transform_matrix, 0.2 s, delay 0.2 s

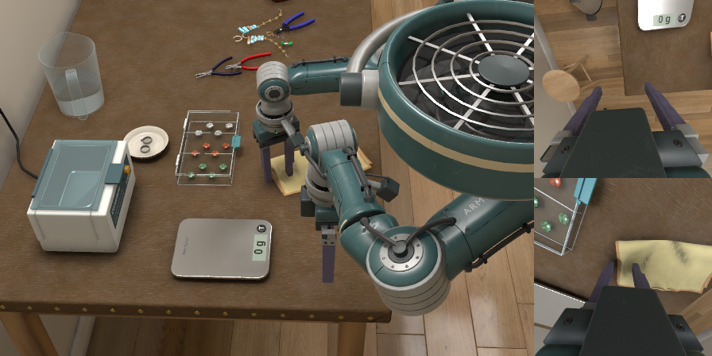R 387 -176 18, -1 0 -100, -90 -43 1, 34. L 290 129 161, 0 0 -100, 0 -100 0, 80. Camera 304 817 1046, 7 -69 -72, -100 -6 -4
right matrix: 0.425 -0.905 -0.007 0.387 -0.905 -0.425 0.002 -0.176 -0.005 0.006 -1.000 0.018; gripper: 0.034
left matrix: 1.000 0.000 0.000 0.290 0.000 -1.000 0.000 0.129 0.000 0.000 -1.000 0.161; gripper: 0.080

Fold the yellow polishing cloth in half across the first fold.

right matrix: 0.425 -0.905 -0.005 0.391 -0.905 -0.425 0.003 -0.174 -0.005 0.003 -1.000 0.032
